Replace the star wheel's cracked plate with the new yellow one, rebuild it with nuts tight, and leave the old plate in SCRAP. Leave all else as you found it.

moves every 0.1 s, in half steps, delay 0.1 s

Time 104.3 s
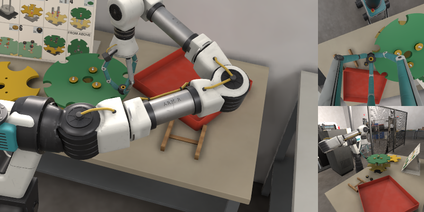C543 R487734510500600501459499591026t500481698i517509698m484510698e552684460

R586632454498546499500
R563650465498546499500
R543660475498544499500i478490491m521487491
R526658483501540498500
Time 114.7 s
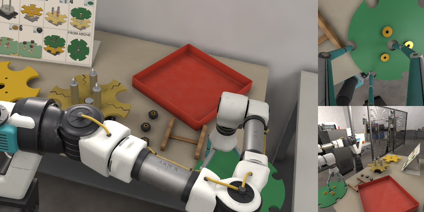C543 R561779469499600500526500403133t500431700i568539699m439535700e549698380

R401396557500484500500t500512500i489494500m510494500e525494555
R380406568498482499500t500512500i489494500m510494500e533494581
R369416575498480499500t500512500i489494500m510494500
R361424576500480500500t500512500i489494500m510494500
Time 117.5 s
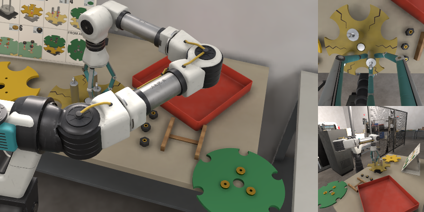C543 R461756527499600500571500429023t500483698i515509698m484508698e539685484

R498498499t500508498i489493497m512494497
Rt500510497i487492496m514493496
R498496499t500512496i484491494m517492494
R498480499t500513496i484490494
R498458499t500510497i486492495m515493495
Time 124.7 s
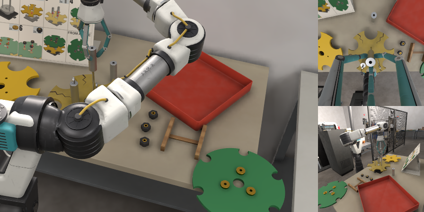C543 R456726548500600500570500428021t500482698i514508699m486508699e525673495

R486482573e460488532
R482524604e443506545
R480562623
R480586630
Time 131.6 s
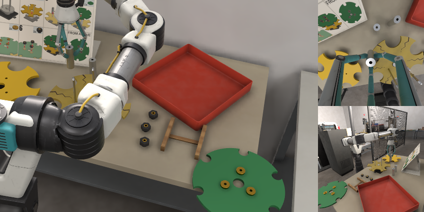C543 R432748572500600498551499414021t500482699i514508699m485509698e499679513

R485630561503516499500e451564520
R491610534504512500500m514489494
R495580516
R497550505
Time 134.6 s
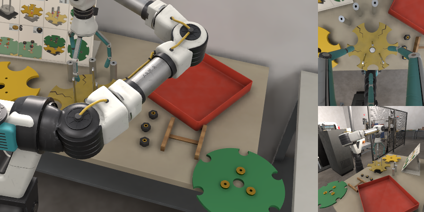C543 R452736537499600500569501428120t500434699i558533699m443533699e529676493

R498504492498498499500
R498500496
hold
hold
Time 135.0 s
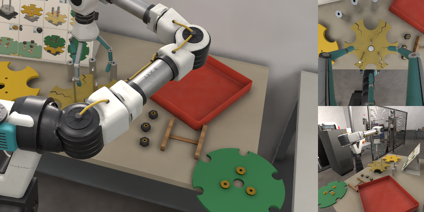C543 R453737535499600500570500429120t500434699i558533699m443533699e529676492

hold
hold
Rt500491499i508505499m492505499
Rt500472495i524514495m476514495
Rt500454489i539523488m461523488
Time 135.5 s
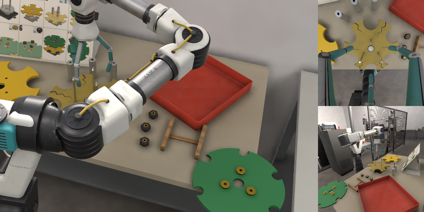C543 R453737536500600500570500429132t500427699i563536699m438536699e529676493

Rt500455485i539523484m461523484
Rt500472489i526515488m474515488
Rt500489494
Ri503502498
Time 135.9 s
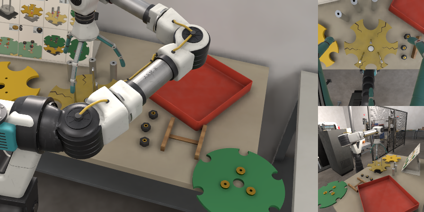C543 R453737536500600500570500429175t500376684i606561683m394562683e529676493

hold
R497500498
R497516498
R497538498
R497570498
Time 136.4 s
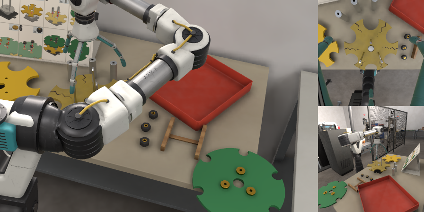C543 R453738536500600500570500429175t500376683i607562682m392562682e529676493

R498596499
R499616497
R498622499
R498612496
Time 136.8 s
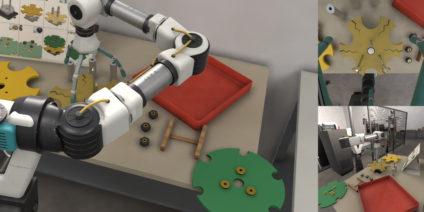C543 R453752536500600499570500429175t500376683i607562682m392562682e530683493

R497594498e503542499
R498570496e504528498
R497550498t500503501i497498501m503498501
R498528499t500510505i492495505m508495505
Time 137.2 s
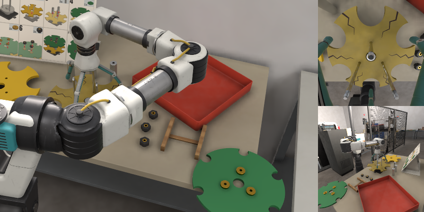C543 R452768535500600499570500429175t500376683i607562682m392562682e530690494

Rt500513508i489493508m510494507
Rt500512508i490494508m509495507
Rt500510507i490494508m509495507
Rt500512507i490494508m511494508
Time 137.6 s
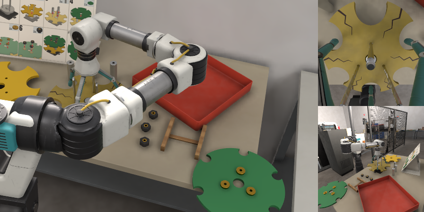C543 R453772535500600499570500429175t500390691i597556690m402556689e530692494

Rt500513506i490494507m511494508
Rt500504502i490494505m510494506
Ri497498501m501499500
Rt500520506i475486508m523486507
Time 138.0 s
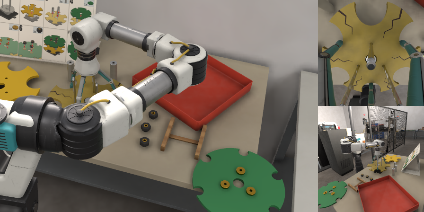C543 R453772536500600500570500429175t500397696i589551697m412551697e530692494

Rt500540509i451472510m548473509
R498490496t500555508i432461506m566462506
R498476496i432460506m566461506
R498450496
R498416496
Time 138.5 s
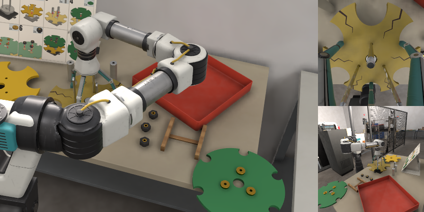C543 R452771536500600500570500429175t500401697i586551697m414551697e530692493

R498390496i434459506
R498378496
R498374499
R497374498
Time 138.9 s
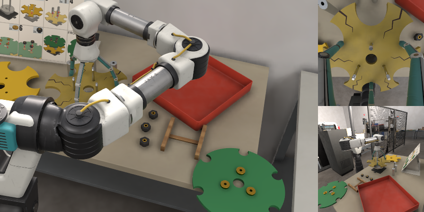C543 R452755535499600500570500429175t500401697i586551697m414551697e530686493

R503372499e498442492
R510378503e500444488
R532394512
R561416527
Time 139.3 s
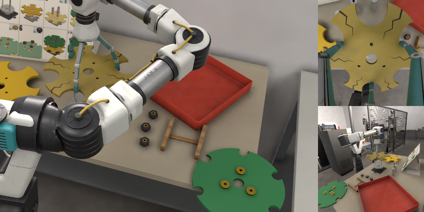C543 R454735536499600500570500429175t500402697i586551697m414551697e530677492

R594446542
R619474555
R635498560m564459506
R640516563
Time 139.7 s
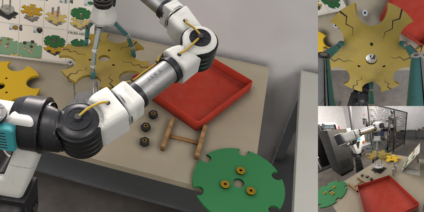C543 R469728543499600499570500429175t500402697i586551697m414551697e534674487

R641528564
R641536564e528524468
R640540563e521520477
R638544562e516520481
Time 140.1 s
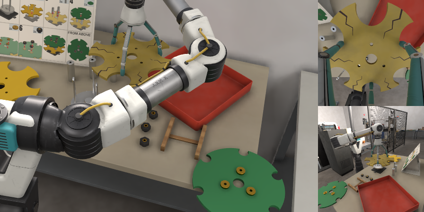C543 R492733554499600499570500429175t500402697i586551697m414551697e539678482

R636548561e509524493
R636550561e503522499
R636554561
R635556560
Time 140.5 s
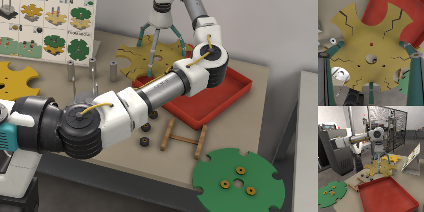C543 R517743566499600499570500429175t500402697i586551697m414551697e541682481

R630562559
R628568558504498498500
R618578552
R602586545
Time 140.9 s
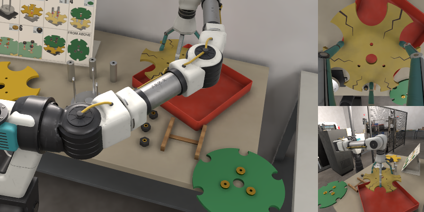C543 R536753575499600499570500429175t500402697i586551697m414551697e538685484

R574582533502500497500i435457506
R544570520
R518548509
R503524502
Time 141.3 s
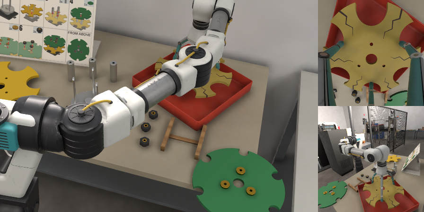C543 R549767580499600499570500429175t500402697i586551697m414551697e533691491

hold
hold
hold
hold
hold
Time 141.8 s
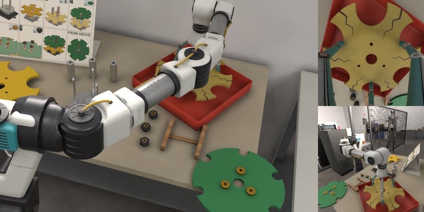C543 R549769580500600500570500429175t500402697i586551697m414551697e532693492

hold
R496492495
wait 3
R495506497
R495520497
R496540495
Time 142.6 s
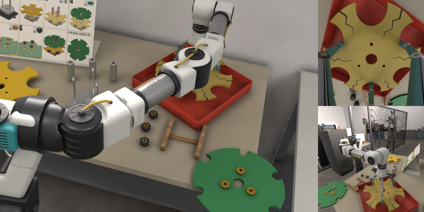C543 R549769580500600500570500429175t500402697i586551697m414551697e532693491

R498552496
R498556496
R497552498
R495542497
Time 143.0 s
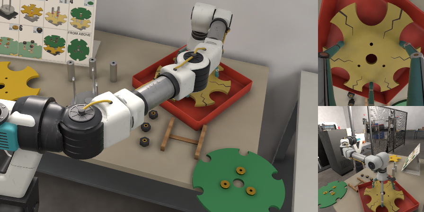C543 R549778580500600500570500429175t500402697i586551697m414551697e532697492

R495528497503500499500
R496516495
R498508496t500539508i451468509m548469509
Rt500513504i484489506m516490506
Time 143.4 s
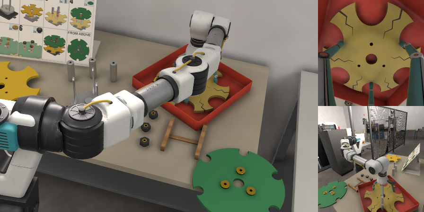C543 R549785580500600500570500429175t500402697i586551697m414551697e531700492

R496498495500502500500t500499500i501500500m499500500
Rt500499500i501500499m499501499
Rt500499501i501501499m499501499
Rt500499500i501501498m499500498
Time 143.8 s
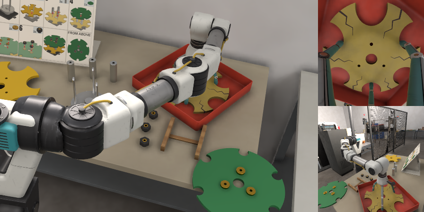C543 R549785580500600500570500429175t500399696i589552696m412553696e531701492

Rt500495498i504502497m495502496
Rt500492495i507504494m493503495
Rt500495496i505502496
Rt500499498i501500499m498500499
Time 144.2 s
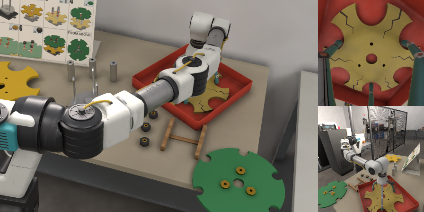C543 R549785580500600501570500428175t500394694i593554692m407555692e531701492

Rt500501501i498498503m501498502
R499498497t500501501i497498503m503498503
hold
hold
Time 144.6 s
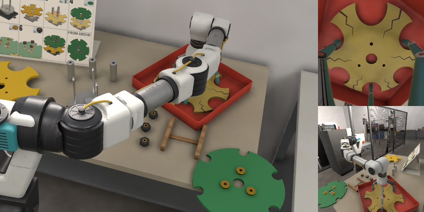C543 R549785580500600500570500428175t500393693i593554693m406554692e531701492

hold
R497476498
R497454498
R495418497
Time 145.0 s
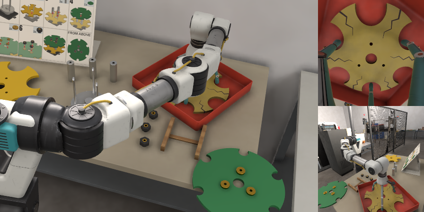C543 R549784580500600500570500428175t500393693i592553693m408554694e531701492

R493388496
R480362495
R460350492
R427352489
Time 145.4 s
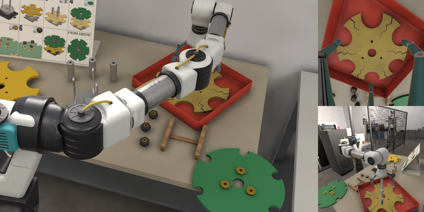C543 R548767580500600501570501428175t500393693i592553693m408554694e533694491

R397366485
R370386480
R352406479e492458505
R340426479
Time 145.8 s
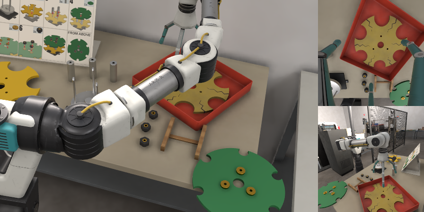C543 R528745578500600501570501428175t500393693i592553693m408554694e535682488

R333440479
R328454476
R325464477
R323472476
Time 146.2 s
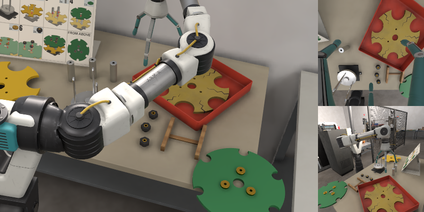C543 R505737575501600501570500428175t500393693i592553693m408554694e532679490

R323478476
R322482478
R322488478e438488549
R322492478
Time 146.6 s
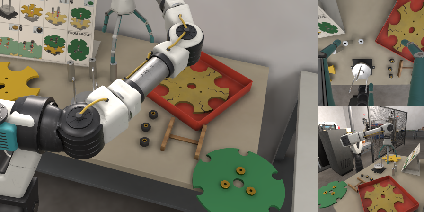C543 R477734572501600501570500428175t500393693i592553693m408554694e525677497

R322496478
R322498478
R323500476
R323504476
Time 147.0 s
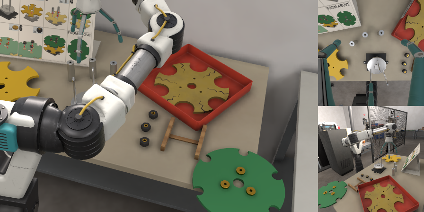C543 R448733569501600501570500428175t500393693i592553693m408554694e512675506

R323506476
R322510478
R322512478
R324518479
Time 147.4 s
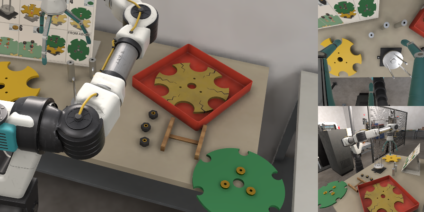C543 R420735566501600500570500428175t500393693i592553693m408554694e494674514

R325526477
R328538476
R332552476t500497498i502501498m497501498
R343572478t500496497i503502497m497502497
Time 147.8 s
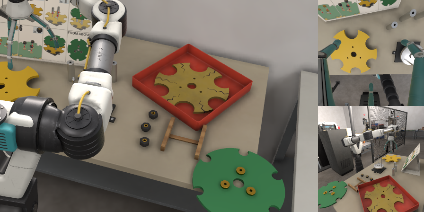C543 R392740562501600500570500428175t500393693i592553693m408554694e472675519

R358592480
R385614485i502501499
R416624489
R449612492
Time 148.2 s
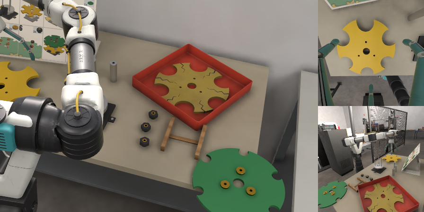C543 R370755560501600500570499428175t500390691i596555691m405555691e451683520

R473588495
R489552496
hold
R499508497
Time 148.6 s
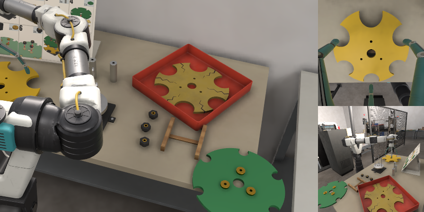C543 R365769559500600500570500428175t500389690i596555691m405555691e445692520

hold
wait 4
R501498498
hold
hold
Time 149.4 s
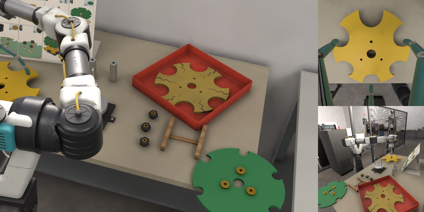C543 R366770559500600500570500428175t500389690i596555691m405555691e446692520

R500512500500498500500
R502528501
R502546501
R503554499
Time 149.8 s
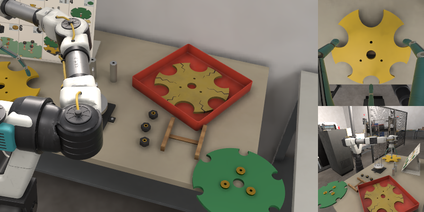C543 R366772559500600500570500429175t500389690i596555691m405555691e446693520

R501548498
R499536497
R499522497
Rt500502502i497498502m502499502
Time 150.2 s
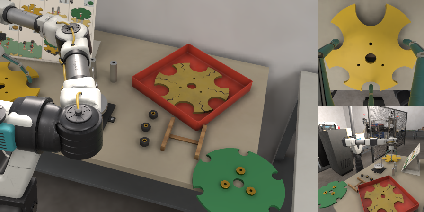C543 R366780559500600500570500429175t500389690i596555691m405555691e446697520

R498504499500498500500t500508506i493496506m506496506
Rt500512508i490494508m510494508
Rt500513507i490494507m511493507
Rt500503501i498499501m503498501
